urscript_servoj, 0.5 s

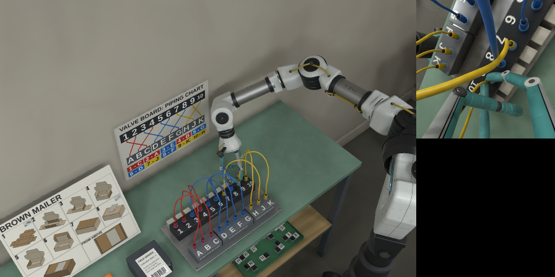R joints 90 37 -115 67 -60 78 -122, 545 -158 87, -32 22 -92, 75 -53 -39, 35, tips 0 53 155, 9 3 199, -9 3 200. Torso joints 398. Base. Camera 271 938 1565, 23 -63 -74, -95 -32 -2
servoj([1.5793, 0.6385, -2.0018, 1.1728, -1.0401, 1.3619, -2.1368])
rq_move(204)
set_thumb([0.000, 0.053, 0.155])
set_index([0.009, 0.003, 0.199])
set_middle([-0.009, 0.003, 0.200])
set_torso([0.398])
set_base([0.000, 0.000, 0.0000])

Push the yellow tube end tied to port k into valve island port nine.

servoj([1.5620, 0.6291, -2.0019, 1.1529, -1.0413, 1.3540, -2.1484])
rq_move(202)
set_index([0.004, 0.010, 0.201])
set_middle([-0.003, 0.010, 0.199])
set_base([0.000, 0.000, 0.0002])
